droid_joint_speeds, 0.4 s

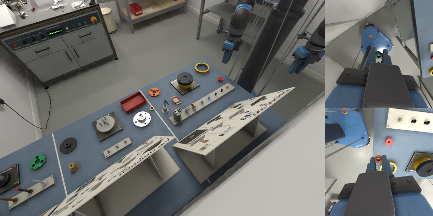R joints -11 -8 117 0 -109 -73, 377 -159 117, 1 1 -100, 99 -10 0, 21. L joints -14 -18 129 0 -111 44, 304 159 131, -1 0 -100, 50 -87 0, 21. Torso joints 820. Base. Camera 1147 -18 680, -44 -37 -82, -58 81 -5

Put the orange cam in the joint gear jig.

[0.09, -0.03, 0.03, -0.01, -0.02, -0.28, 1.00, 0.00, 0.00, 0.00, 0.00, 0.00, 0.00, 1.00, 0.000, 0.000, 0.000, 0.000]
